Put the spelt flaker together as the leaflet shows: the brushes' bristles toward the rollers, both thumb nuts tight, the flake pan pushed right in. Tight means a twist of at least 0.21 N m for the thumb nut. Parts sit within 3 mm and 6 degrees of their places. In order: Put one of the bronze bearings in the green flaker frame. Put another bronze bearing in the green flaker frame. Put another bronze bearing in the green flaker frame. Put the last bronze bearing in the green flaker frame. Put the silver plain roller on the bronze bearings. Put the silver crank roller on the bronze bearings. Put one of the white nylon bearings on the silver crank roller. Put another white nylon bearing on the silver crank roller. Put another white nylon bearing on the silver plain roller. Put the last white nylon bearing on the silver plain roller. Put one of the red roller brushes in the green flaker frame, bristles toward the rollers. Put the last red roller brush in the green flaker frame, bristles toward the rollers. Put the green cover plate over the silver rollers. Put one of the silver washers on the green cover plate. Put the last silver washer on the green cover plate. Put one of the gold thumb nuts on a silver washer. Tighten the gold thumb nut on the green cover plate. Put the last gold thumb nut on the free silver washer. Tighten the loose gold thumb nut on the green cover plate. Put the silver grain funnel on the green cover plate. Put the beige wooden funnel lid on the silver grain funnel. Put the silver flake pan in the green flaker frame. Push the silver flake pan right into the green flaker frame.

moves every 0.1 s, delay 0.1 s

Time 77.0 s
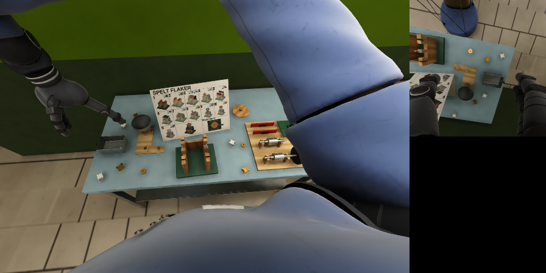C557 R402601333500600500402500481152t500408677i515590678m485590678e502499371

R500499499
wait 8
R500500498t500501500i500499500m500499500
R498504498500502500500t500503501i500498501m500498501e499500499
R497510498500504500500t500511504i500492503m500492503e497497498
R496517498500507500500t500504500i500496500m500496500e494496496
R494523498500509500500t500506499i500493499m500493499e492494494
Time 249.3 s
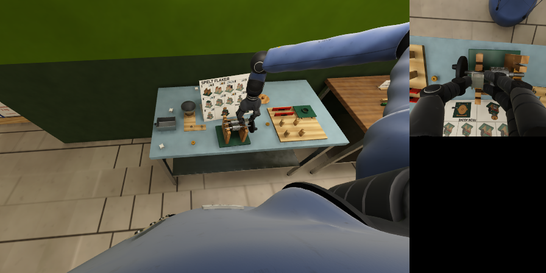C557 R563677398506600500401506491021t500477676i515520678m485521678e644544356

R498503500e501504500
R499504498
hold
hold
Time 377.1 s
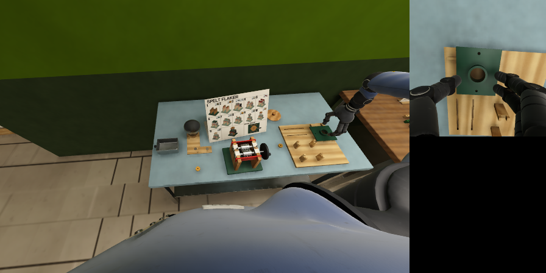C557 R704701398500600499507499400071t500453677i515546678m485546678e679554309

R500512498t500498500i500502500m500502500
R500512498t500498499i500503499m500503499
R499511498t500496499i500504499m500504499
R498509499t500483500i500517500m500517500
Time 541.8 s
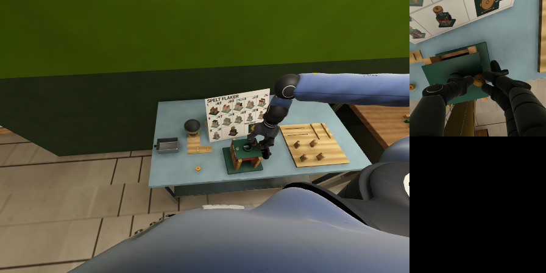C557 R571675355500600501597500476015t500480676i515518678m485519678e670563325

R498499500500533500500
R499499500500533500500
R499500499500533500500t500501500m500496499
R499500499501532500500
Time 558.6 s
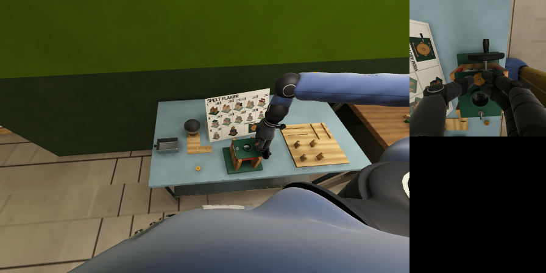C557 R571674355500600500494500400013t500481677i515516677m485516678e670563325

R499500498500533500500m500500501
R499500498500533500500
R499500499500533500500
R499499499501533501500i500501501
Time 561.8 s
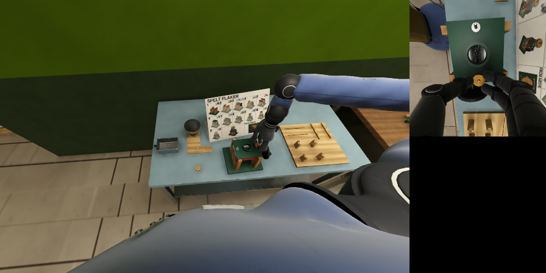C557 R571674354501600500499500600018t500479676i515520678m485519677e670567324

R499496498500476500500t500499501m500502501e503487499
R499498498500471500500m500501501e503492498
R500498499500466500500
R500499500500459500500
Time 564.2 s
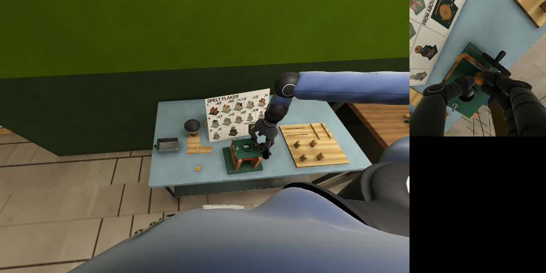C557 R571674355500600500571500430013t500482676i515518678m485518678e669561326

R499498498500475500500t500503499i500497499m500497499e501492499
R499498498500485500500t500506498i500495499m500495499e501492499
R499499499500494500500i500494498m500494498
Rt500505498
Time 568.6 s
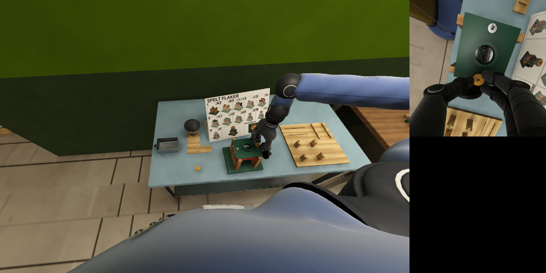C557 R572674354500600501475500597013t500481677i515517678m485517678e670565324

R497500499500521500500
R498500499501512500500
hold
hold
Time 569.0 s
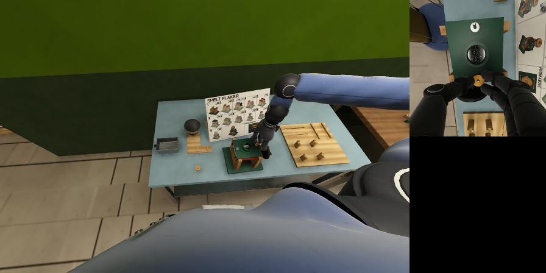C557 R571674354501600501501499600013t500482676i515517678m485517678e670566324

R499498499t500498500i500503500m500503500e504494496
R499496498500499500500t500493500i500507500m500508500e504490497
R499495498500492500500t500492500e503488498
R499495498500484500500m500505500e503486499
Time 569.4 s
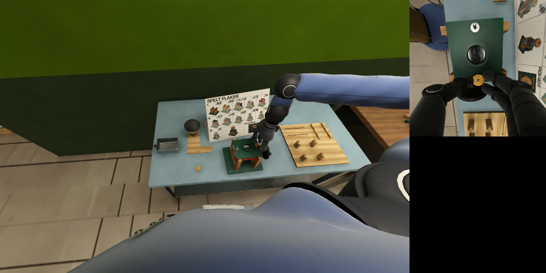C557 R571674354501600501499499600020t500478676i515521678m485521678e670565324

R500496498500476500500t500498500m500501500e502487499
R500498498500471500500e503493497
R500499499500465500500e503497496
R500499499500459500500
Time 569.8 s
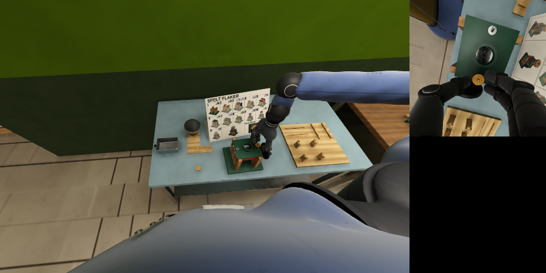C557 R572673354500600501462499593027t500474676i515524678m485524678e670560325

R500498500500454500500
R500498500500453499500
R500499500500452499500
R499499500500452499500e502497498
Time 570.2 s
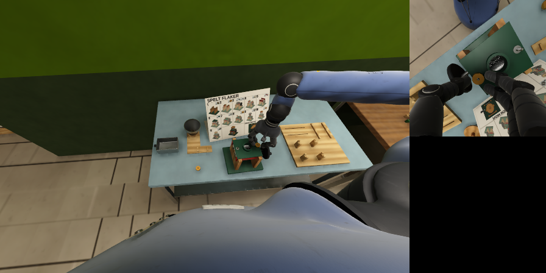C557 R572672354500600501412500547027t500474676i515524678m485524678e670560325

R499499500500452500500e502496497
R499498499500452500500e502497497
R499498499500452499500e503499497
R499498500500452499500e501499498
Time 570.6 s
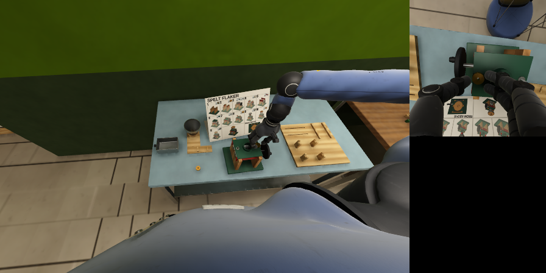C557 R572672355500600501403500478027t500474676i515524678m485524678e670558325

R498499500500452499500e501499499
R498500499500452500500e502500497
R498498500500452500500e502500497
R498498499500452500500e502499497
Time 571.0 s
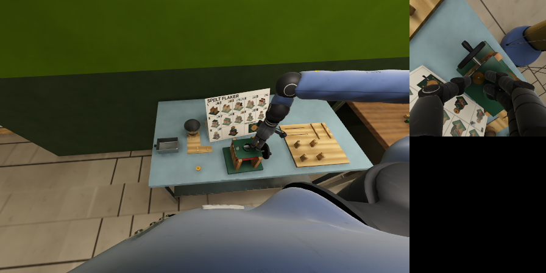C557 R572673355500600500442500419027t500474676i515524678m485524678e670559326

R498498498500452500500e501499497
R498498499500452499500e501499499
R498499499500453499500e501500499
R498499498500452500500e501500497
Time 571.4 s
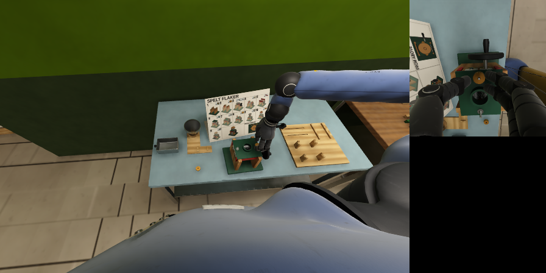C557 R571673355501600500510500401027t500474676i515524678m485524678e669559327

R498499498500455500500e503499496
R498499498500459500500e502500497
R498500498500469500500e502500497
R499501498500478500500
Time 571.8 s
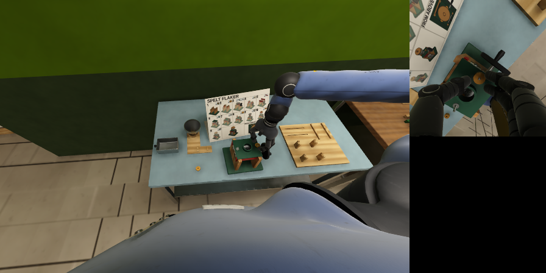C557 R571673355500600500568500426027t500474676i515524678m485524678e669559327

R499500499500488500500
hold
hold
hold
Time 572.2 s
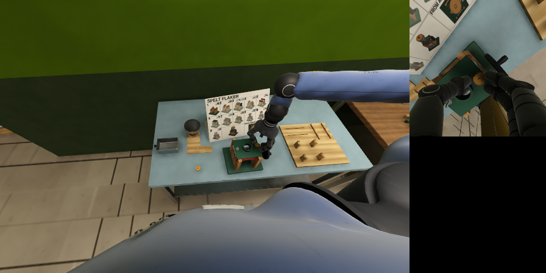C557 R571674355500600500578500438027t500474676i515524678m485524678e669559327

R499500499
R499502499
R500503499
R500503499
R499502499
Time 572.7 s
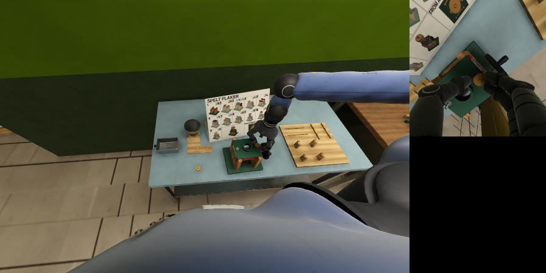C557 R571675355500600500578500437027t500474676i515524678m485524678e669560327

R499501499
R499501499
hold
R499500499
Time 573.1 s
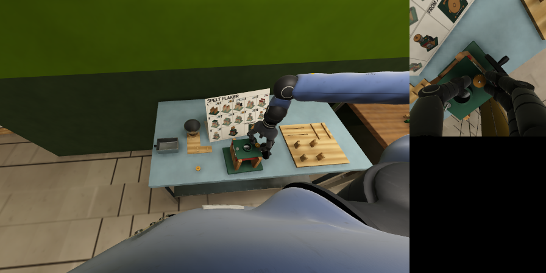C557 R571676355500600500578500437027t500474676i515524678m485524678e669560327

hold
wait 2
Rt500505500i500494500m500495500
hold
Rt500505500i500494500m500495500
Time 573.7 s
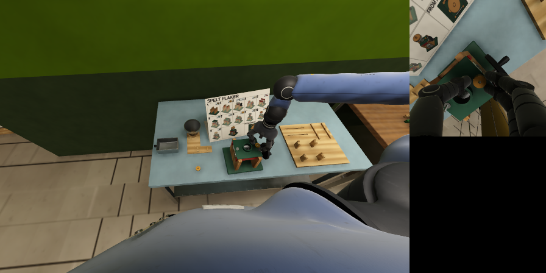C557 R571677355500600500578500437025t500475676i515523678m485523678e669560327

Rt500505500i500499499m500500499
Rt500503499i500496498m500497499
Rt500509496i500491496m500492497
Rt500514493i500485495m500486495
Rt500516493i500485495m500485495
hold
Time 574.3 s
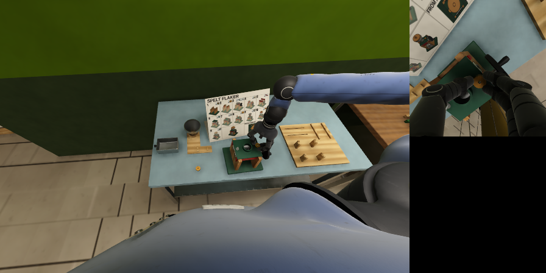C557 R571677355500600500578500437016t500481676i515519678m485520678e669560327

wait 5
R498497499
hold
hold
R498497499501502500500
R499497499501505500500
R499497499500506500500
R498497499500506500500
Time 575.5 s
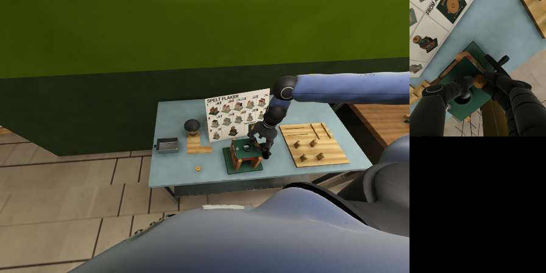C557 R571677355500600501576500435016t500481676i515519678m485520678e669561327

R498497499500506500500
R498497499500506500500
R498497499500506500500
R498497498500506500500
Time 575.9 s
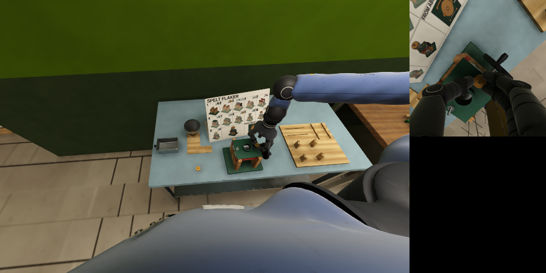C557 R571677355501600500570500428016t500481676i515519678m485520678e668561327

R498497498501506500500
R498497499501506500500
R499497499500506500500
R499497499500506500500
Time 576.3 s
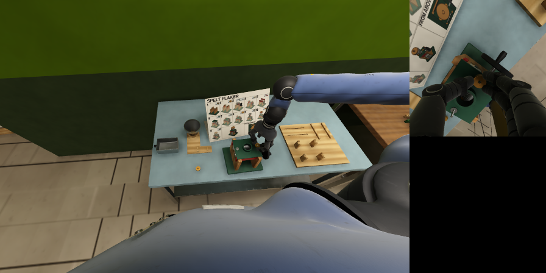C557 R571677355501600501564500423016t500481676i515519678m485520678e668561327

R498498499500506500500
R498497499500506500500
R498497499500506501500
R498498499500506501500
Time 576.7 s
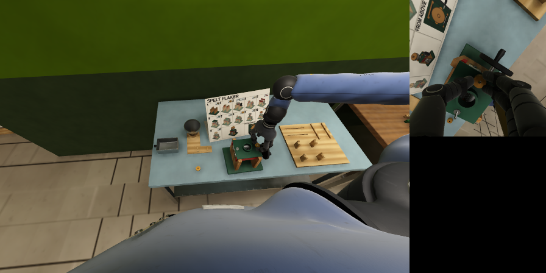C557 R571677355501600500557500418016t500481676i515518678m485520678e668561327

R498497498501506500500
R498497498501506500500
R498498499500506500500
R498498499500506500500
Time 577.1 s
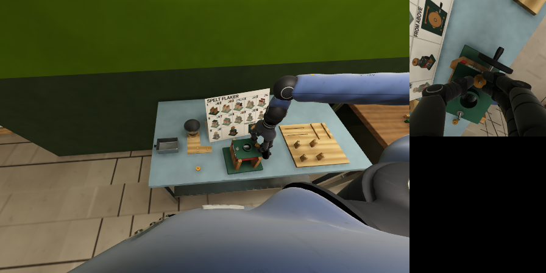C557 R571677355500600501550500413016t500481676i515518678m485520678e669561327

R498497499500507500500
R498497498500507500500
R498498498500506500500
R498498499500506500500e503496497
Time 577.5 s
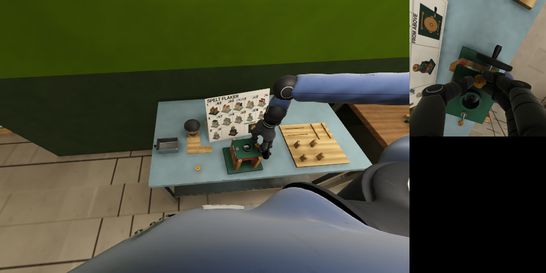C557 R571677355501600500541500409016t500481676i515518678m485520678e669561327

R498497499501506500500
R498497498501506500500
R498498498500505501500
hold
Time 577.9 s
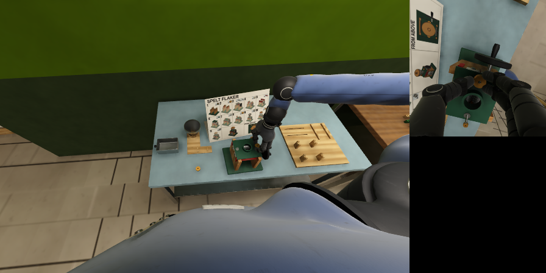C557 R571677355501600501534500406015t500481676i515518678m485520678e668561327

R498497498500502500500
R498498498500503500500
hold
R497498498500502500500
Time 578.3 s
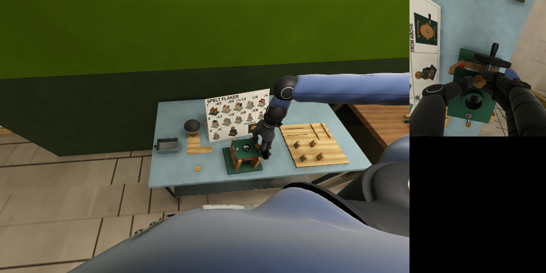C557 R571678355500600500530500405015t500481676i515518678m485520678e669561326

R497498498500504500500
R497498498500505500500
R497498498501505500500
hold
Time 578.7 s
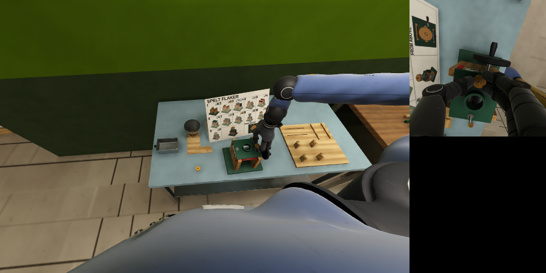C557 R571678355500600500525500403015t500481676i515518678m485520678e669561327

R497497498500503500500
hold
R497498499500502500500
R497498499500503500500
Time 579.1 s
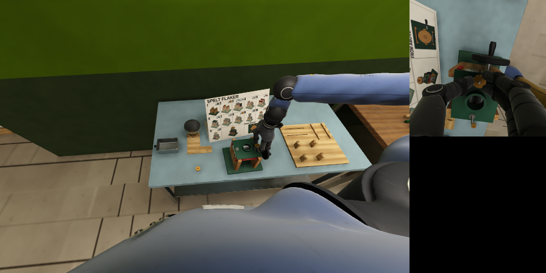C557 R571677355501600500522500402015t500481676i515518678m485520678e668561327

hold
R497498498500502501500
R497498498500502501500
R497498499500503500500
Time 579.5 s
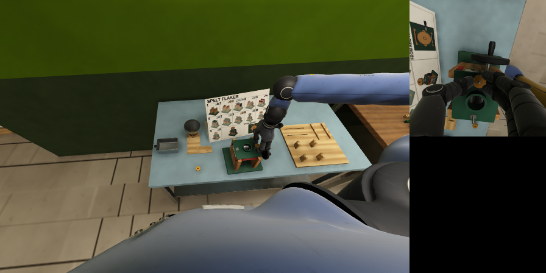C557 R571677355501600500519500402015t500481676i515518678m485520678e669561327

hold
R497497499501503500500
R497497498501504500500
R497498498500505500500
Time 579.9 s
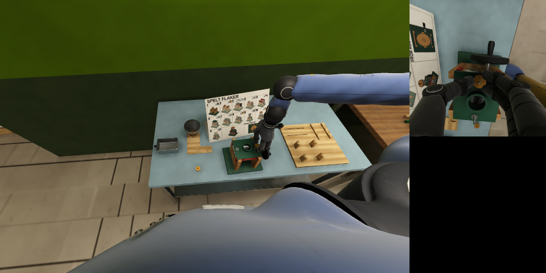C557 R572677355501600500516500401015t500481676i515517678m485520678e669561327

R497498499500506501500
R497498499500507501500
R497497499500507500500
R497497499500506500500
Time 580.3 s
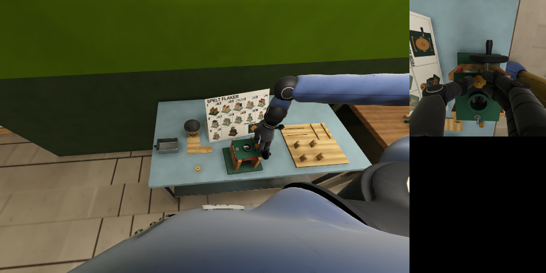C557 R572677355500600500508500400015t500481676i515517678m485520678e669562326

R497498499501506500500
R497498499501506500500
R497497499500505500500
R497498499500504500500
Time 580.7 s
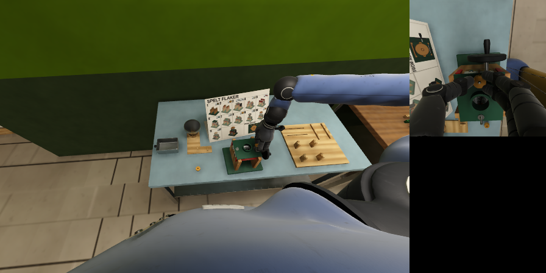C557 R572677355501600501500501400015t500481676i515517678m485520678e669562326

hold
R497497499500502501500
R497498499500503501500t500514494m500485494
hold
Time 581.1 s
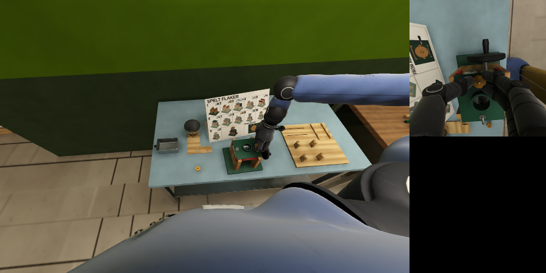C557 R572677355501600500496500400015t500481676i515517678m485520678e669562326

R497497499500502500500
hold
hold
R499498499500500500500
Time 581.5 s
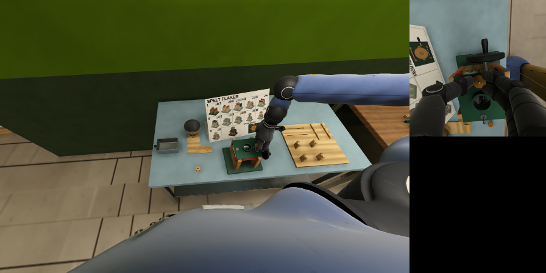C557 R572677355501600500494500400015t500481676i515517678m485520678e669562326

hold
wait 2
R499499499500500500500
hold
hold
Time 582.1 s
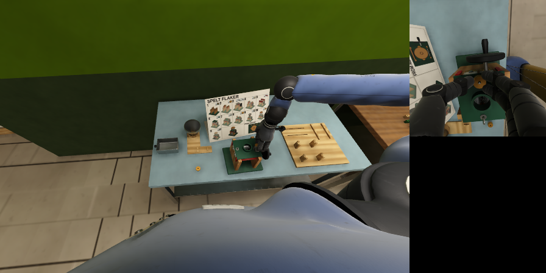C557 R572678355501600500495500400015t500481676i515517678m485520678e669562326

hold
Ri500490496
Rt500506498i500495499m500493498
Rt500499500i500501500m500500501
Rt500498500i500502500m500501500
Rt500497500i500503500m500502500
Rt500497500i500503500m500503499
hold
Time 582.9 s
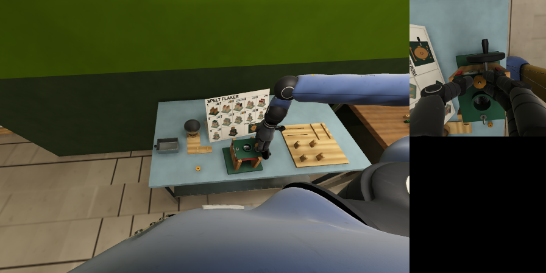C557 R572678356501600500495500400020t500479676i515520678m485523679e669562326

Rt500499500
R499498498
R498498498501496500500i500501499m500499500
R497497498501489500500
R497498499500478500500
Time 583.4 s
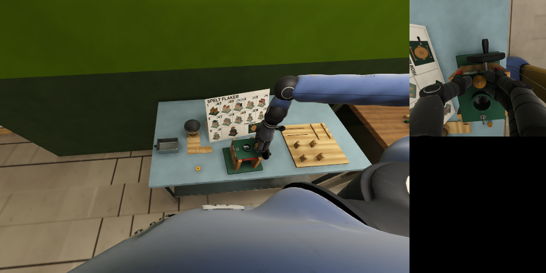C557 R572677355500600500497500400024t500477676i515521678m485525678e669562326

R498498499500467500500
R498499499500466500500i500499500
R498499498500470500500
R498499498500476500500
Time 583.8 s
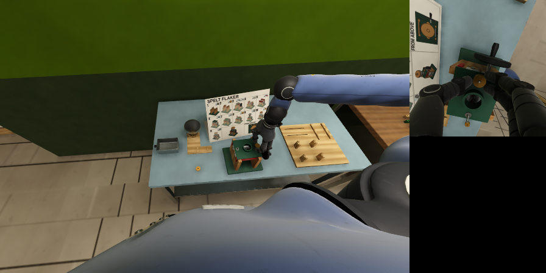C557 R571677355500600500537500407024t500477676i515522677m485524678e669562326

R499498498500482500500e501496498
R499498499500490500500
R499498499500496500500
hold
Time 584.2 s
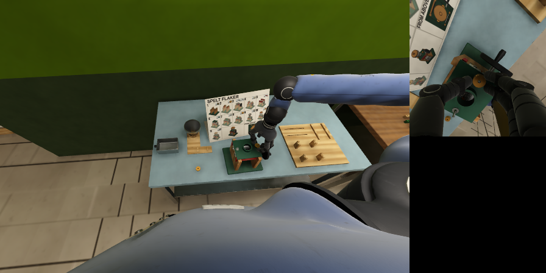C557 R571677355500600500562500421023t500477676i515522678m485524678e669562326

hold
Rt500503500i500496500m500496500
Rt500503500
Rt500503500m500495500
Rt500498501i500502500m500499500
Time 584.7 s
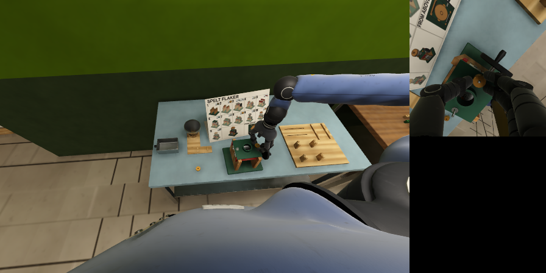C557 R571677355500600500562500422020t500479676i515520678m485521678e669562326

Rt500507498i500494498m500494498
Rt500516493i500487495m500488495
hold
Rt500515494m500488496
Rt500514495i500488496
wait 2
R499498499501502500500
R499499499501504500500
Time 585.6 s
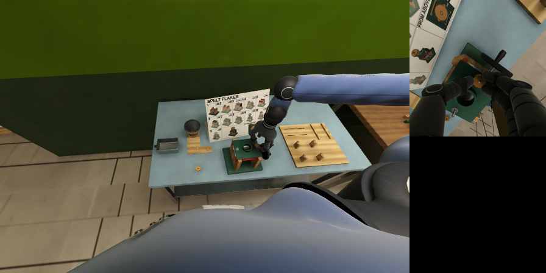C557 R571677355500600500562500421016t500481676i515519677m485519677e669562326

R499499499500505500500
R499498499500505500500
R499499499500504500500
R499499499500504499500t500516493i500487495m500487495
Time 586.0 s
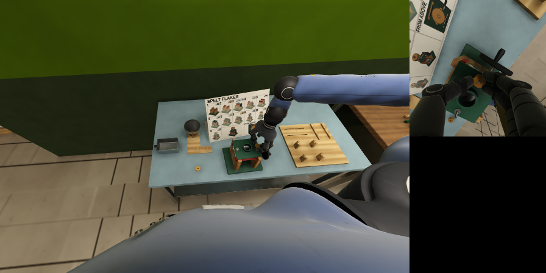C557 R571677355500600501556501417016t500481676i515518677m485520678e669562326

R499498499500505499500t500518492i500485495m500485494
R498499499500505500500t500520491i500484494m500483494
R498499499500505500500
R499499499500505500500
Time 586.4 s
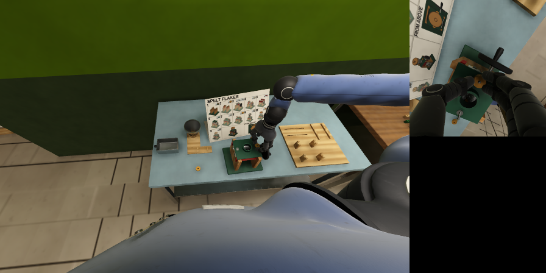C557 R571677355500600500551500414015t500482675i515518677m485520678e669562326

R498499498500505500500m500482493
R498499498500505500500
R498499498500505500500
R498499498500505500500
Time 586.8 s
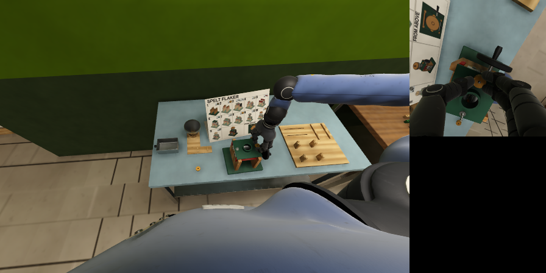C557 R571677355500600500545500410014t500482675i515517677m485520678e669562326

R498499498500504500500
hold
R498499498500502500500
R498499498500502500500
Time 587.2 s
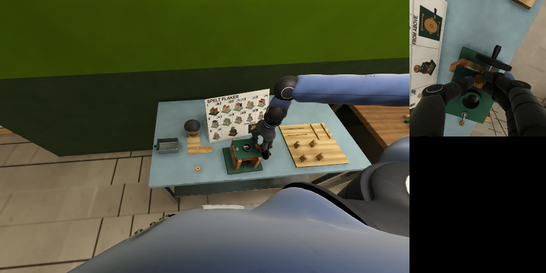C557 R571677355500600501541500409014t500482675i515517677m485520678e669562326

R498499498500502500500
R497499498500502500500
R497499499500502500500
R498499499500503500500
